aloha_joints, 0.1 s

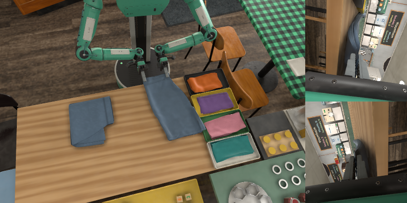R joints 37 27 -102 108 -52 -87 14, 476 -35 46, 99 11 -12, -12 -1 -99, 5. L joints 23 34 -89 111 -60 -89 11, 459 126 41, 99 11 -10, 11 0 99, 5. Torso joints 712. Base. Camera 1190 -121 1293, -40 9 -91, 14 99 3
[0.400, 0.598, -1.548, 1.938, -1.049, -1.546, 0.196, 0.05, 0.646, 0.466, -1.787, 1.884, -0.906, -1.517, 0.237, 0.05, 0.712, 0.000, 0.000, 0.000]

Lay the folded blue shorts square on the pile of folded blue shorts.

[0.441, 0.622, -1.517, 2.038, -0.889, -1.534, 0.111, 0.02, 0.676, 0.488, -1.743, 1.969, -0.773, -1.503, 0.160, 0.03, 0.712, 0.000, 0.000, 0.001]
